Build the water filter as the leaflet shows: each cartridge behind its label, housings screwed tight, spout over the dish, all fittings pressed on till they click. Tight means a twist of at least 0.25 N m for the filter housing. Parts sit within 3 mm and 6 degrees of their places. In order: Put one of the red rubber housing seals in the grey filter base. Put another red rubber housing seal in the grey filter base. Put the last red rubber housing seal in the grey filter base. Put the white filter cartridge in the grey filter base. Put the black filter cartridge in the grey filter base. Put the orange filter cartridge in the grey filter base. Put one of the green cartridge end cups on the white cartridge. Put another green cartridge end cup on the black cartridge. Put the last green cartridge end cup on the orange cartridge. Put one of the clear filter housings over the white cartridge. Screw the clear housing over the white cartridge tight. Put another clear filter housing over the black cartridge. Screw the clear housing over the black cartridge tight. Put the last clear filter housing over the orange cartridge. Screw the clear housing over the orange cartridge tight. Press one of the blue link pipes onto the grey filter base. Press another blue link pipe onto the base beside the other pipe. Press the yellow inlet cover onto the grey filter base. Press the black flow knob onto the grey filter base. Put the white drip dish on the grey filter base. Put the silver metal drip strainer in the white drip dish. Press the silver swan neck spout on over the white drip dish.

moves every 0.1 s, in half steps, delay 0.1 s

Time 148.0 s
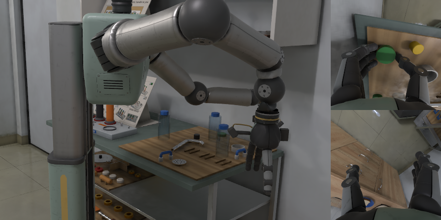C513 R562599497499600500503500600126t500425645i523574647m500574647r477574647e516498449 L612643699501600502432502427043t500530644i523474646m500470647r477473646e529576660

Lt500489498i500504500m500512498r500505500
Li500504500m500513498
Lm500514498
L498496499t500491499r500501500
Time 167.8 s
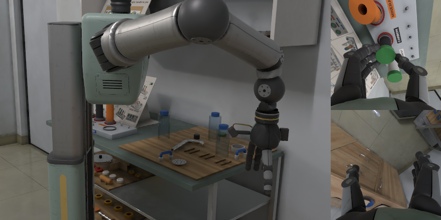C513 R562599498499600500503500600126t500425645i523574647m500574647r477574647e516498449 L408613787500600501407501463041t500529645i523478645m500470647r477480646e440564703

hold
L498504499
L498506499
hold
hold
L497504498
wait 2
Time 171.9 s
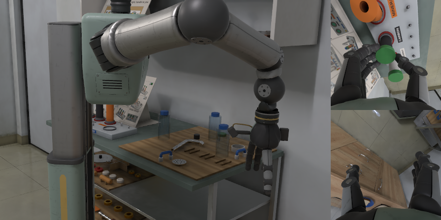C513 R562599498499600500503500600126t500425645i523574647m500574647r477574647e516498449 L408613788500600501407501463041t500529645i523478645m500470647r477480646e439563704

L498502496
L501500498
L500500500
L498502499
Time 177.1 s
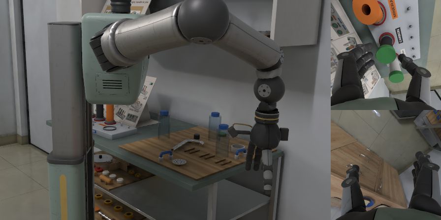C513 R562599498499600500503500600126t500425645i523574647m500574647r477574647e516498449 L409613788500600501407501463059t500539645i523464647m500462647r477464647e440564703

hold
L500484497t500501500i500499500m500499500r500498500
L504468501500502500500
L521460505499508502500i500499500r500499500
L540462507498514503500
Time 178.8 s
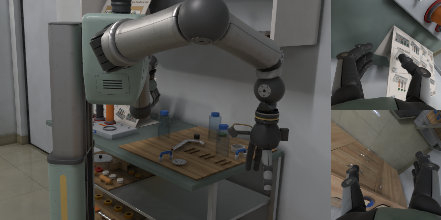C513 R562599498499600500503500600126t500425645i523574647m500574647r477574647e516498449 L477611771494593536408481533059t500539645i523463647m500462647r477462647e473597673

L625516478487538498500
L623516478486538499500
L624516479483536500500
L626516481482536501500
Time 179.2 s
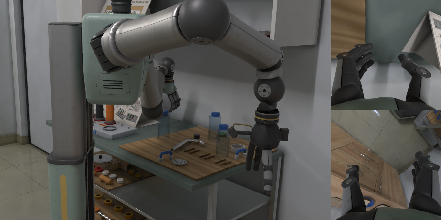C513 R562599498499600500503500600126t500425645i523574647m500574647r477574647e516498449 L505615766504596528422486560059t500539645i523463647m500462647r477462647e486596672

L626518481483534503500
L624520479483532503500
L624524477483532503500
L623526474486530502500
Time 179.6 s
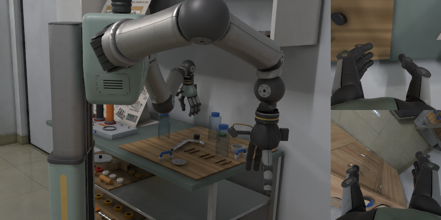C513 R562599498499600500503500600126t500425645i523574647m500574647r477574647e516498449 L533619762506599513440493580059t500539645i523463647m500462647r477462647e497589677

L621532467488530503500
L610534462490528503500
L592536456493524502500
L574536453493518502500
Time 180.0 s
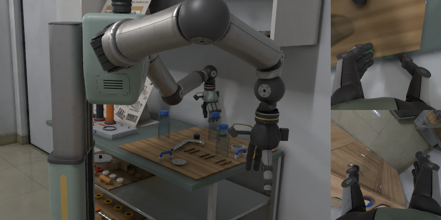C513 R562599498499600500503500600126t500425645i523574647m500574647r477574647e516498449 L559627755504600502460500591059t500539645i523463647m500462647r477462647e506581683

L550532459496514502500
L531528468498510503500
L514516481
hold
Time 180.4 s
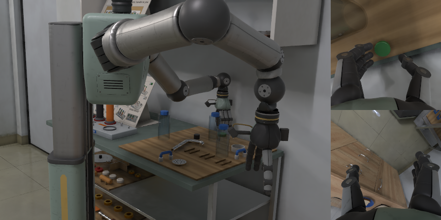C513 R562599498499600500503500600126t500425645i523574647m500574647r477574647e516498449 L571634746500600498470502595059t500539645i523463647m500462647r477462647e510578683

L497498498500500497500
hold
hold
hold
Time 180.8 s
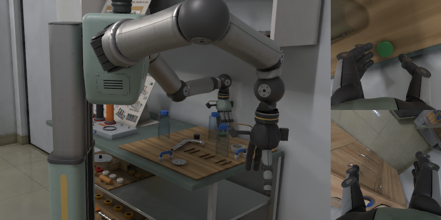C513 R562599498499600500503500600126t500425645i523574647m500574647r477574647e516498449 L572635745501600498471502596059t500539645i523463647m500462647r477462647e510578683

hold
L498500499
L498504499
L497506498
L497508498
L497508498500502500500
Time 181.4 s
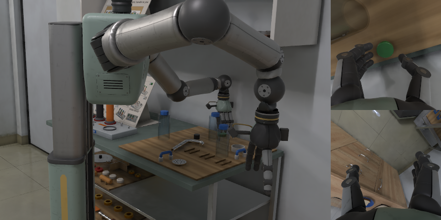C513 R562599498499600500503500600126t500425645i523574647m500574647r477574647e516498449 L572636745501600498471502596059t500539645i523463647m500462647r477462647e510578683

L498506499
L498508499
L498508499
L497508498
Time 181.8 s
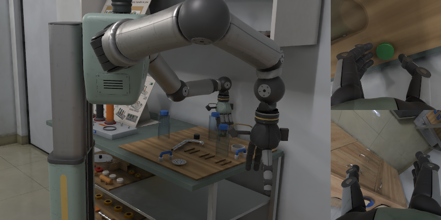C513 R562599498499600500503500600126t500425645i523574647m500574647r477574647e516498449 L572639745501600498471502596059t500539645i523463647m500462647r477462647e510578683

L497506498
L498508499
L498508499
L498508499
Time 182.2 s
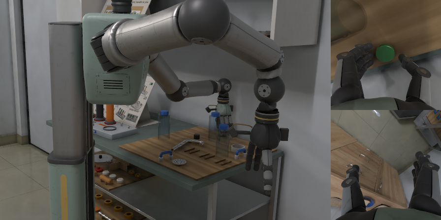C513 R562599498499600500503500600126t500425645i523574647m500574647r477574647e516498449 L572641745501600498471502596059t500539645i523463647m500462647r477462647e509578684

L498508499
L498506499
L497498498
hold
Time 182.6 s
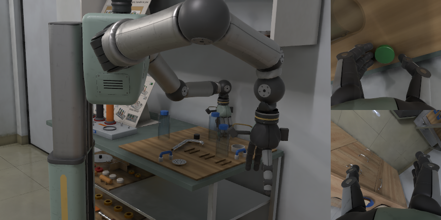C513 R562599498499600500503500600126t500425645i523574647m500574647r477574647e516498449 L572643746501600498471502596059t500539645i523463647m500462647r477462647e509578684

hold
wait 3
Lt500499500i500501500m500501500r500501500
Lt500495500i500505500m500505500r500505500
Lt500492500i500508500m500508500r500508500
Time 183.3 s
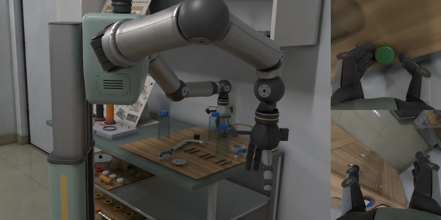C513 R562599498499600500503500600126t500425645i523574647m500574647r477574647e516498449 L572643745501600498471502596059t500539645i523463647m500462647r477462647e509578684

Lt500488500i500511500m500511500r500511500
Lt500488500i500511500m500511500r500511500
Lt500497500i500502500m500502500r500502500
Lt500494498i500501499m500504499r500501499
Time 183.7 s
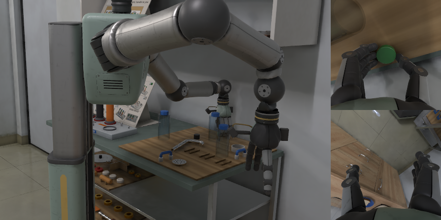C513 R562599498499600500503500600126t500425645i523574647m500574647r477574647e516498449 L572642745501600498471502596043t500531645i523474647m500470647r477474647e509578684

Lt500489497i500502499m500507498r500502499
Lt500488497i500504499m500508498r500504499
Lt500487497i500506499m500511498r500506499
Lm500513497
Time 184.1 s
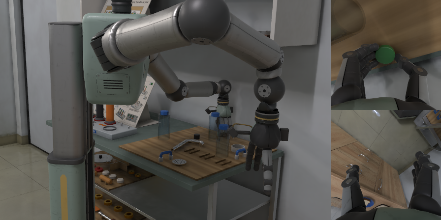C513 R562599498499600500503500600126t500425645i523574647m500574647r477574647e516498449 L572643745501600498471502596042t500529644i523475646m500469647r477475646e509578684

Li500505499m500515497
Lr500502500
L498496499
L497482500500498500500
L493468502
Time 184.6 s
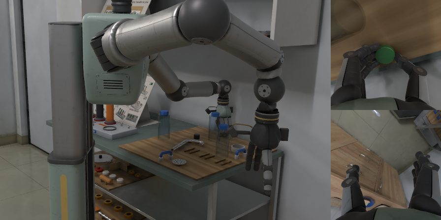C513 R562599498499600500503500600126t500425645i523574647m500574647r477574647e516498449 L572643745501600498471502596042t500528645i523477646m500469647r477479645e509578684

L480458517502492494500
L462456532503486490500
L440452538502476487500
L421446536503468485500
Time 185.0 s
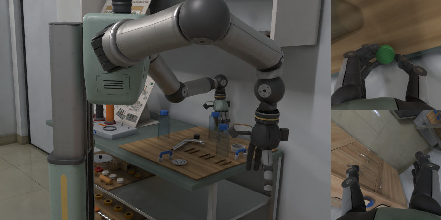C513 R562599498499600500503500600126t500425645i523574647m500574647r477574647e516498449 L568635749505600499466503594042t500528645i523477646m500469647r477479646e508580683

L401444519508458486500
L389446496511450488500
L387450479514448491500
L395456470514452491500
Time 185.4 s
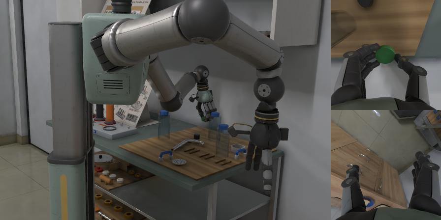C513 R562599498499600500503500600126t500425645i523574647m500574647r477574647e516498449 L548623754515599508440503580042t500528645i523477646m500469647r477479646e504589673

L411466472512460491500
L431474479508468493500
L461486489502482497500
hold
